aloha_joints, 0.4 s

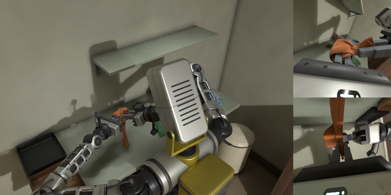R joints 115 25 -90 140 -132 86 -81, 385 10 198, 84 34 -41, -38 93 0, 12. L joints 78 56 -82 124 109 -6 159, 430 4 167, 34 -94 -6, -94 -34 7, 4. Torso joints 223. Base. Camera -303 468 917, 61 -52 -60, -65 -76 0
[1.353, 0.974, -1.423, 2.162, 1.896, -0.106, 2.769, 0.04, 2.014, 0.445, -1.563, 2.436, -2.305, 1.501, -1.417, 0.11, 0.223, 0.000, 0.000, 0.000]

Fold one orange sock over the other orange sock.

[1.275, 0.960, -1.324, 2.127, 1.947, -0.165, 2.699, 0.00, 1.976, 0.435, -1.597, 2.435, -2.314, 1.493, -1.407, 0.11, 0.223, 0.000, 0.000, 0.000]
